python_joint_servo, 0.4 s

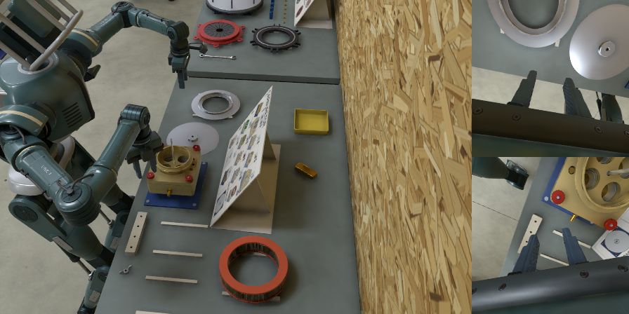R joints 89 44 -81 124 -86 97 132, 355 -142 1000, 0 0 -100, 78 63 -1, 37. L joints 78 79 -73 118 91 -96 38, 372 361 982, 0 0 -100, 0 -100 0, 43. Torso joints 394. Base. Camera 743 -1135 2019, -8 72 -68, 99 10 -1
right.servo_j([1.557, 0.773, -1.416, 2.171, -1.494, 1.701, 2.295])
right.gripper.move(0.037)
left.servo_j([1.369, 1.382, -1.277, 2.056, 1.584, -1.677, 0.666])
left.gripper.move(0.043)
torso.move(0.394)
base.move(0.000, 0.000, 0.000)

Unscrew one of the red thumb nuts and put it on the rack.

right.servo_j([1.566, 0.706, -1.451, 2.181, -1.510, 1.664, 2.617])
